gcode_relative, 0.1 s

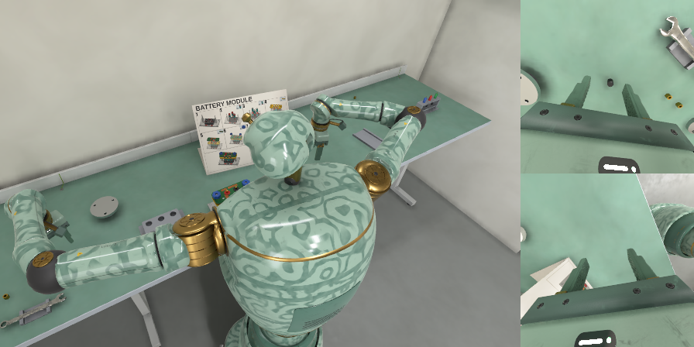R 429 -316 148, 0 0 -100, -97 25 0, 70. L 387 644 84, 0 0 -100, -51 86 0, 58. Base. Camera -353 273 966, 65 -29 -71, -39 -92 2

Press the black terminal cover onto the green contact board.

T2 G91 G1 X4.1 Y7.1 Z-11.4 A0.0 B0.0 C0.0 S33.7
